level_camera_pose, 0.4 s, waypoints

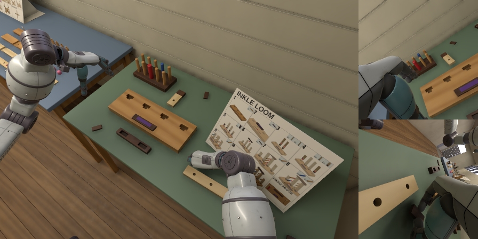R 80 842 389, 8 87 49, -98 -1 19, 9, tips 24 36 133, 27 75 135, 9 56 78. L -362 587 630, 0 100 0, -57 0 -82, 119, tips 21 14 152, 30 -130 154, 6 -130 154. Base. Camera 1637, -2 81 59, 100 3 0
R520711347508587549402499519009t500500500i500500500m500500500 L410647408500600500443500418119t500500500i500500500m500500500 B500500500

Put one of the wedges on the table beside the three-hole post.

R520712347508587549402499519000t501506497i501494497m500500501
